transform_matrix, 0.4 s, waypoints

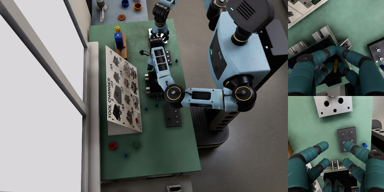R 348 -283 1000, 0 0 -100, -99 16 0, 26, tips 19 -21 131, 19 21 131, -19 21 131, -19 -21 131. L 392 -120 937, 1 5 -100, -49 -87 -5, 0, tips 19 4 129, 19 -5 130, -19 -10 131, -19 9 131. Base. Camera 482 577 2106, -1 -41 -91, -100 8 -2
right matrix: -0.156 -0.988 0.002 0.348 -0.988 0.156 0.003 -0.283 -0.003 -0.002 -1.000 1.000; gripper: 0.026; thumb: 0.019 -0.021 0.131; index: 0.019 0.021 0.131; middle: -0.019 0.021 0.131; ring: -0.019 -0.021 0.131
left matrix: 0.871 -0.491 0.011 0.392 -0.491 -0.870 0.048 -0.120 -0.014 -0.047 -0.999 0.937; gripper: 0.000; thumb: 0.019 0.004 0.129; index: 0.019 -0.005 0.130; middle: -0.019 -0.010 0.131; ring: -0.019 0.009 0.131
base: 0.000 0.000 0.000

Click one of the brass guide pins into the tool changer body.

right matrix: -0.156 -0.988 0.002 0.348 -0.988 0.156 0.002 -0.283 -0.003 -0.002 -1.000 1.000; thumb: 0.019 -0.021 0.132; index: 0.019 0.022 0.131; ring: -0.019 -0.020 0.131
left matrix: 0.871 -0.491 0.011 0.392 -0.491 -0.870 0.048 -0.120 -0.014 -0.047 -0.999 0.936; thumb: 0.019 -0.015 0.117; index: 0.019 0.026 0.107; middle: -0.019 0.025 0.107; ring: -0.019 -0.027 0.106
